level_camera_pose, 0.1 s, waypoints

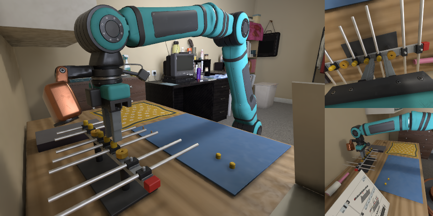R -121 167 374, 0 100 0, 66 0 -75, 26. Base. Camera 303, -1 27 96, 100 3 0
R470542344500600500566500425026 B500500500

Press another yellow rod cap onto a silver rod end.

R477537346500600500566500425026
